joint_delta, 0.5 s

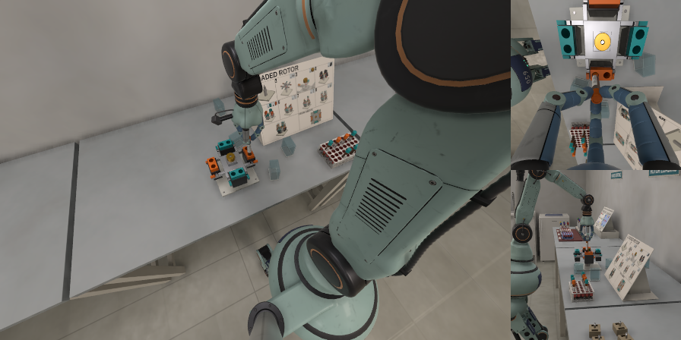R joints -7 4 115 -1 55 39, 385 43 219, 0 0 -100, 85 -52 0, 10, tips 0 -13 146, 13 7 146, -11 6 146. Torso joints 291. Base. Camera 32 182 665, 45 -21 -87, -42 -91 0

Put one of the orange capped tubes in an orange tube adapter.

R501506515503474497490t500511495i485492491m514491492 B500500500
